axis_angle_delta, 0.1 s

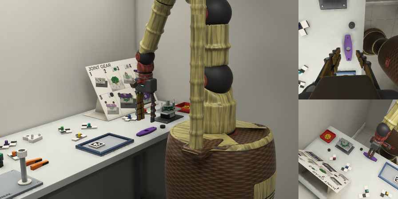R 458 -105 77, 0 -1 -100, -100 -7 0, 56. Camera -708 1163 599, 65 -72 -25, -74 -67 -1

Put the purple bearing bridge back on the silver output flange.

position: 0.0 0.2 -2.8; rotation: 0.88 -0.47 -0.09 0.5
